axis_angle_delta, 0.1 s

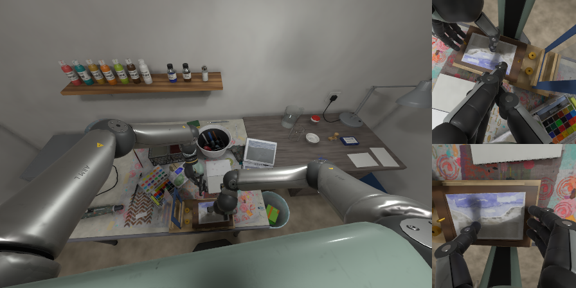R 334 -69 58, 14 5 -99, -1 -100 -5, 79, tips 0 -49 145, 23 48 147, 0 48 147, -23 48 147. L 424 29 131, -58 -9 -81, -16 99 0, 0, tips 0 -22 143, 23 -3 154, 0 -32 158, -23 -9 155. Base. Head -9 52. Camera 130 -12 853, 61 -9 -78, -15 -99 0

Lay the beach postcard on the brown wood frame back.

right position: 0.0 -0.2 0.9; rotation: 0.91 -0.42 0.00 1.6; gripper: 8.0; thumb: 0.0 0.0 0.0; index: 0.0 0.0 0.0; middle: 0.0 0.0 0.0; ring: 0.0 0.0 0.0
left position: 0.0 0.0 0.0; thumb: 0.0 -1.5 -1.1; index: 0.0 -0.6 0.1; middle: 0.0 1.8 -0.1; ring: 0.0 0.0 0.0
base: 0.0 0.0 0.0
head: -0.1 0.0
